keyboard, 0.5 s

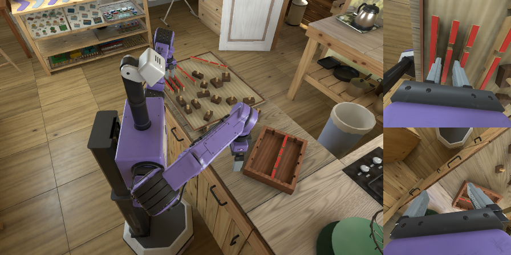R 153 730 498, 0 100 0, -6 0 100, 94. L -154 996 1346, 1 100 0, 87 0 49, 30. Base. Camera 1067, 0 75 66, 100 0 0

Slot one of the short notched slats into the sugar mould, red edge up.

L> f5 w2
